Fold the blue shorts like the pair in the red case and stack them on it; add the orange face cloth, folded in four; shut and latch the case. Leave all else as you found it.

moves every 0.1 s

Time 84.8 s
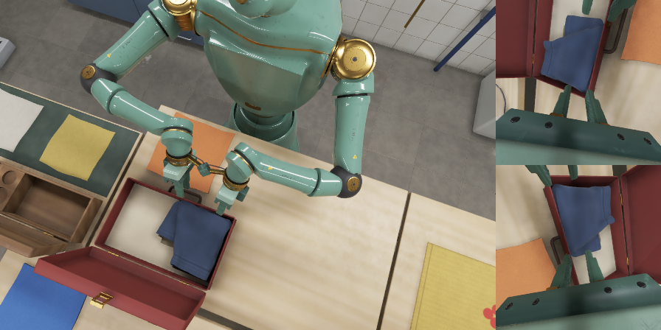C573 R451729300493586450467450420027e396687370 L480729287471587460533548581027e565704303

R514499491 L513499491 B495484500
R513500490 L513500490 B495484500
R514500490 L515500489 B495483500
R513499491 L513499490 B496483501
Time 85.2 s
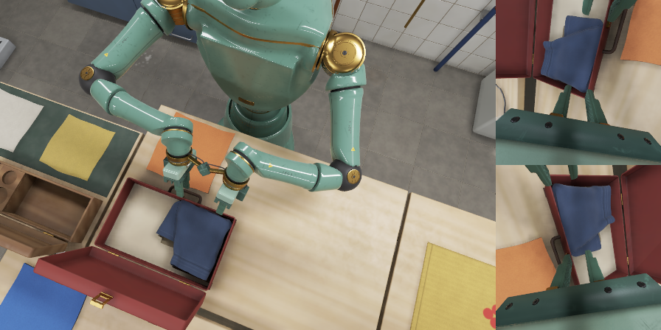C573 R451729300493586449467450420027e395688369 L480729288471587460533548581027e566704308

R513499491 L513499491 B496484500
R514499490 L514500490 B495484500
R513499491 L513500491 B495484500
R512499492 L513499491 B496484500
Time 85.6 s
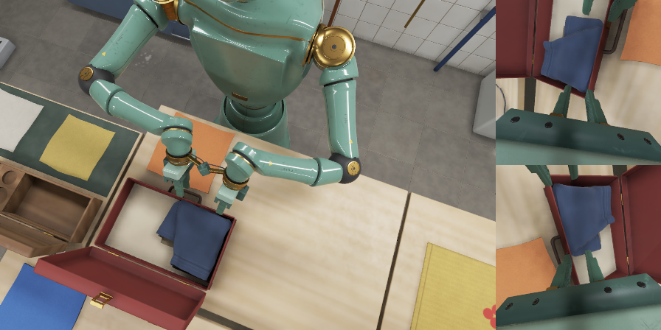C573 R451729300493586449467450420027e395687369 L480729288471587460533548581027e566704313

R512499491 L512499491 B496485500
R512500491 L511500491 B496486501
R513499492 L512500492 B496486501
R512499492 L512499492 B496486500
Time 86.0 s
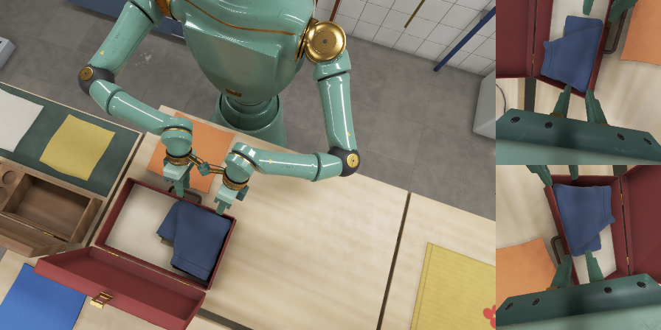C573 R451729300493586449468450420027e395687369 L480730288471587460533548581027e565703318

R510499492 L511499492 B496486500
R510500493 L511500492 B496487500
R511499493 L510500493 B496487500
R510499493 L510499494 B497488500
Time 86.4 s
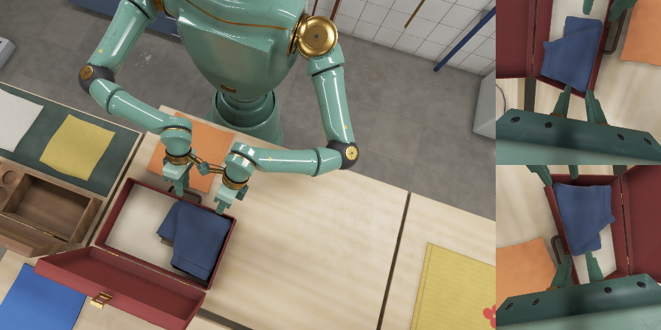C573 R451729300493586449468450420027e395687370 L480730288471587460533548581027e565703322

R509499494 L509499494 B497489500
R508500494 L508500493 B497490500
R508499495 L508499494 B497490500
R507499495 L508499495 B497490500
